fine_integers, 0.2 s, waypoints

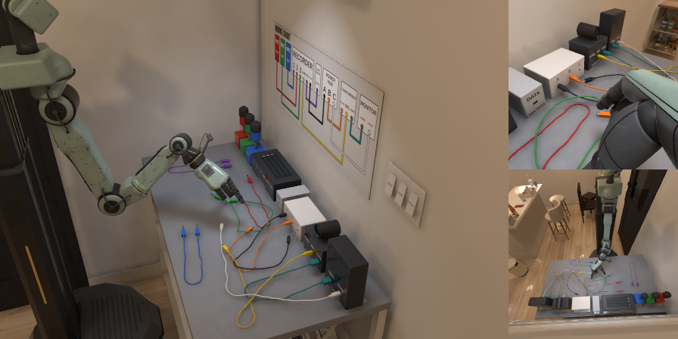R 613 -142 905, 48 13 -87, 26 -97 0, 82, tips 20 -13 147, 19 124 149, 8 52 90, -14 49 80. Base. Camera 241 -1566 1894, 26 81 -52, 95 -32 -1
61310,-14223,90469,-29439,-3867,-7851,8194,1976,-1310,14734,1947,12365,14883,766,5222,9006,-1361,4859,7992,0,0,0

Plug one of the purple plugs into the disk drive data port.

61506,-13033,90359,-29476,-3741,-7860,6652,1976,-110,14834,1947,11665,14983,760,5222,9076,-1356,4807,8036,0,0,-5
